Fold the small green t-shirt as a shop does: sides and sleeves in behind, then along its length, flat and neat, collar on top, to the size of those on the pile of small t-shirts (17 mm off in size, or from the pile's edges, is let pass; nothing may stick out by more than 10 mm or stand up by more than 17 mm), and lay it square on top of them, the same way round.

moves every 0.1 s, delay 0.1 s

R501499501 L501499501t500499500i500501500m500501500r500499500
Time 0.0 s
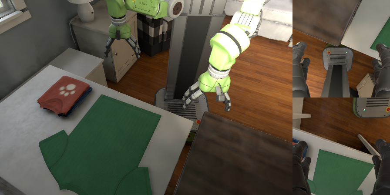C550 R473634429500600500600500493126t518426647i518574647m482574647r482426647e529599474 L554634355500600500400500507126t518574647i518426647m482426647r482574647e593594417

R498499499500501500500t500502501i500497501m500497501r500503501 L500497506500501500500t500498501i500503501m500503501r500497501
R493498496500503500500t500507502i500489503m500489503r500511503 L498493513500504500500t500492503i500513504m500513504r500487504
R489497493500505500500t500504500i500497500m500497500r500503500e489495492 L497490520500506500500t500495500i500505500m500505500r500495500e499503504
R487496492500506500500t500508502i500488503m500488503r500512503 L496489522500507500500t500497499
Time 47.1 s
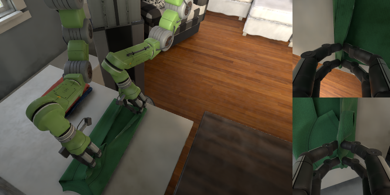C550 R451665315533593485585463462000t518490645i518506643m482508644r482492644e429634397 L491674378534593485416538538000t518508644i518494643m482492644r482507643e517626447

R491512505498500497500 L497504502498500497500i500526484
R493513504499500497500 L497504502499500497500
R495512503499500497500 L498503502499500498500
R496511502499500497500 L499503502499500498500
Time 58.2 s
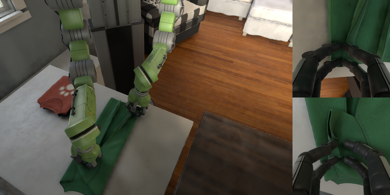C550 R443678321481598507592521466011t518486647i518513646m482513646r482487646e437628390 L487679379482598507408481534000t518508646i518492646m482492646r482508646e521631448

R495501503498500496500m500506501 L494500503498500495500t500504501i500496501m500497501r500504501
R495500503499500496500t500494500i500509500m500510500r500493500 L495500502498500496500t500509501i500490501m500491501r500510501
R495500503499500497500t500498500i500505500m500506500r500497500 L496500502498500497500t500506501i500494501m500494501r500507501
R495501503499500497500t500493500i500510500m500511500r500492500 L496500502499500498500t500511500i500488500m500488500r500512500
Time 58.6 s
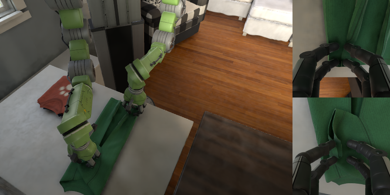C550 R441678321487599505593514466022t518482647i518520647m482519647r482483647e435630393 L485679380489599504407489534009t518513647i518488646m482488646r482512646e520631448

R496500502t500497500i500506500m500507500r500497500 L496501503499500498500t500506499i500493500m500493500r500504500
R496500503500500498500t500492500i500511500m500511500r500492500 L496501503499500498500t500507499i500488500m500488500r500506500
R496500503t500497500i500506500m500507500r500496500 L496500502t500502500i500490500r500502500
R496500502499500499500t500492500i500511499m500511500r500492500 L496500502500500499500t500506500i500485500m500486500r500507500
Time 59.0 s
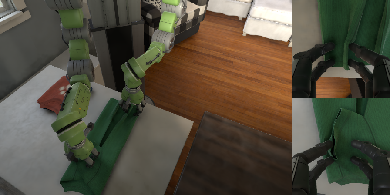C550 R439678322490599504593510466035t518476647i518527646m482528646r482477647e433631394 L483679381493600502406493535027t518522646i518479646m482479646r482521647e520631448

R496500502499500499500t500497500i500506500m500507500r500496500 L496500502500500499500t500503500i500489500r500504500
R496500503t500492500i500511500m500511500r500491500 L496500502t500508500i500486500m500485500r500509500
R496500503500500499500t500496500i500506500m500507500r500496500 L496501502500500499500t500504500i500491500m500490500r500505500
R496500502t500492500i500510500m500511500r500491500 L496501503t500508501i500488500m500488500r500509500
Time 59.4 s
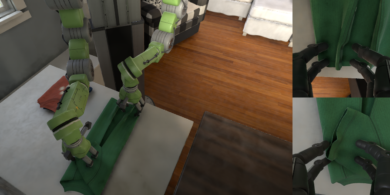C550 R437678323492600503594508466050t518470647i518536646m482536646r482470647e432631396 L481679382494600502406494535045t518528646i518467646m482467646r482527647e520631448

R496500502500500499500t500496500i500506500m500507501r500496500 L496500503t500504500i500492500m500492500r500505500
Rt500492500i500510500m500511500r500491500 Lt500508500i500489500m500490500r500508500
Rm500508500r500494500
Li500495500m500495500
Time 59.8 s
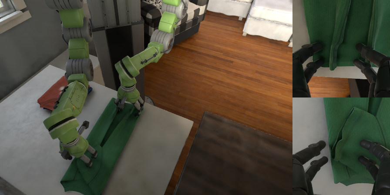C550 R436678323494600503594507466065t518463647i518544646m482544646r482463647e432631397 L480679382496600502406495535062t518535647i518457646m482457646r482535647e519630447

Ri500502500m500503500 Li500499500m500499500
Ri500499501m500501501 Lt500498500i500499501m500499501r500498500
Ri500498501m500499501 Lt500493499i500510500m500510500r500490498
Ri500497501m500498501 Lt500487498i500519499m500519499r500482496
Ri500496500m500497501 Lt500486498i500523498m500523498r500479496
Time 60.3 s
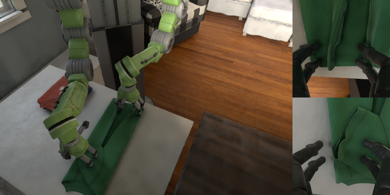C550 R436678323494600503594507466073t518458647i518548646m482548646r482458647e432631397 L480679382496600502406495535067t518537646i518454646m482454646r482536646e519630447

Ri500495500m500497501 Lt500506501i500501501m500501501r500509501
Ri500495500m500496500 Li500493502
Ri500495500m500496500 L500500501499500500500i500488502m500488502
Ri500496500m500496500 Li500490501m500491501r500508501
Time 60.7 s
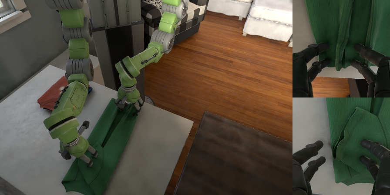C550 R436678323494600503594507466070t518458647i518544646m482546647r482458647e432631397 L480679382495600502406495535052t518534646i518467646m482467646r482531646e519631448

Rm500496500 Lm500493501
Ri500497500 Lt500501500i500494500m500494500
Rm500497500
Rm500497500
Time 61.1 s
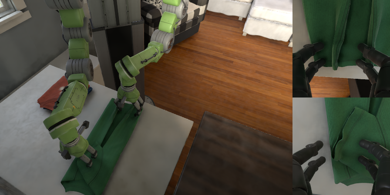C550 R436678323494600503594507466067t518458647i518542646m482543647r482458647e432631397 L480679382496600501406496535063t518538647i518459647m482460647r482539647e519631448

Li500498500
Ri500499500 L500500501i500499501m500499501
L499496500i500500501
L498492500500500499500t500503500i500497500m500497500r500503500
Ri500500501 L493489498499500497500t500506500i500495500m500495500r500506500
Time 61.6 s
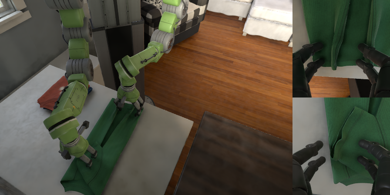C550 R436678323494600503594507466066t518458647i518541646m482541647r482458647e432631397 L480678382496600501406496535065t518539647i518458647m482457647r482539647e519630448

Rm500499500 L488489497498500496500t500503500i500499500m500499500r500503500
Ri500501500 L485492495t500507500i500496500m500496500r500507500
L485497495t500508500i500494500m500495500r500508500
L489502496
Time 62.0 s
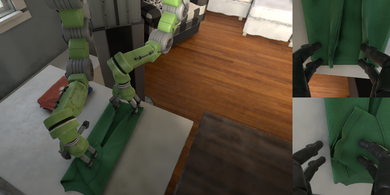C550 R436678323494600503594507466067t518458647i518541647m482541646r482458647e432631397 L476674381500600500406500535073t518544647i518455647m482454647r482544647e516628444

L495506498
Rm500500501 L499507499
Ri500501500 L500506500t500496500i500501500m500501500r500498500
L500505501i500503500m500503500r500496500
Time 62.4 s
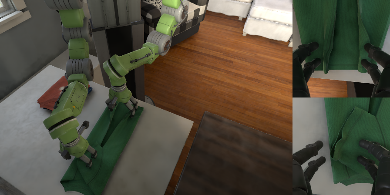C550 R436678323494600503594507466067t518458647i518541646m482541647r482458647e432631397 L472676379500600500406500535086t518551647i518449647m482450647r482551647e515629442

hold
Lr500497500
Rm500500499 Lt500489499i500515499m500515499r500484499
Lt500479498i500529496m500529496r500471496
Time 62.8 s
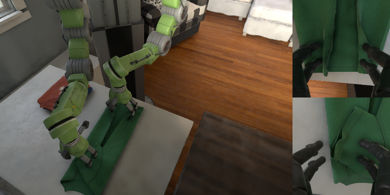C550 R436678323494600503594507466067t518458647i518542646m482542647r482458647e432631397 L472678379500600500406500535080t518547647i518452647m482452647r482547647e515630442

Lt500472495i500539491m500539491r500462491
Lt500473494i500534490m500534490r500467490
Lt500483496i500519494m500519494r500481494
Rm500500501 Lt500497500i500502501m500502501r500498501
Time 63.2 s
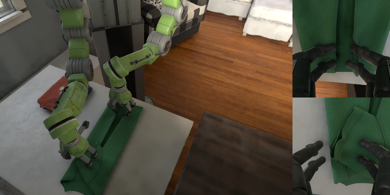C550 R436678323494600503594507466067t518458647i518542646m482542646r482458647e432631397 L472678379500600500406500535016t518519643i518487640m482488640r482512640e515630442

Ri500501501 Lt500513504i500483506m500483506r500517506
Lt500522505i500472508m500473507r500527507
Lt500519504i500475506m500475506r500526506
Ri500501500m500501500 Li500484503m500484503
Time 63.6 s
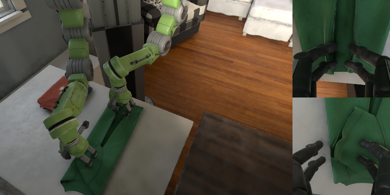C550 R436678323494600503594507466068t518458647i518542647m482542647r482458647e432631397 L472678379500600500406500535028t518524645i518480644m482480644r482519644e515630442

hold
hold
Lt500498500i500502500m500502500r500498500
Lt500494499i500509498m500510498r500491498
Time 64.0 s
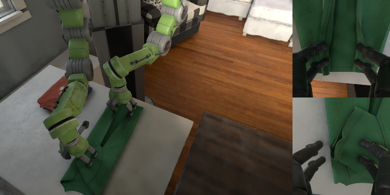C550 R436678323494600503594507466068t518458647i518542647m482542647r482458647e432631397 L472678379500600500406500535054t518535647i518465647m482465647r482535647e515630442

Lt500486497i500521495m500521495r500480495
Lt500480495i500528492m500528492r500472492
Lm500522493
L500501501t500506503i500489504m500489504r500510504
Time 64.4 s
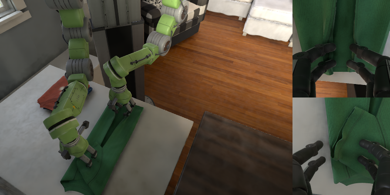C550 R436678323494600503594507466068t518458647i518542647m482542647r482458647e432631397 L472678379500600500406500535016t518519643i518487641m482487642r482514641e515630442

hold
R500499501500500500500 L500499501t500512504
Ri500501499
hold
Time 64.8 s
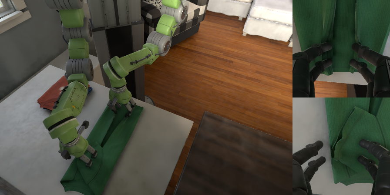C550 R436678323494600503594506466068t518458647i518542647m482542647r482458647e432631397 L472678379500600500406500535038t518528647i518473647m482473647r482527646e515630442

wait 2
Lt500496500i500504500m500504500r500497500
L501500501t500494500i500505500m500505500r500495500
Ri500500501 L501501501i500505500m500505500
Rm500499500 L500502501t500496500i500505500m500504500r500495500
